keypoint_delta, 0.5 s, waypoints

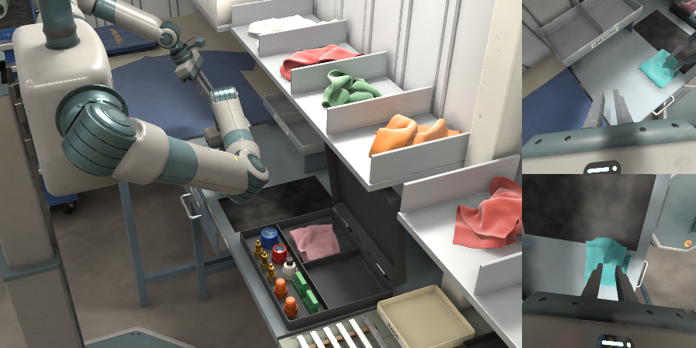R -110 1127 1608, 4 99 11, -94 8 -34, 30. L -176 1031 1862, 50 86 -8, -16 0 -99, 22. Base. Camera 1191, -1 58 82, 100 2 0

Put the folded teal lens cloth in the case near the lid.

R464500489495501498495499498 L500500499500500502500499502 B500500500
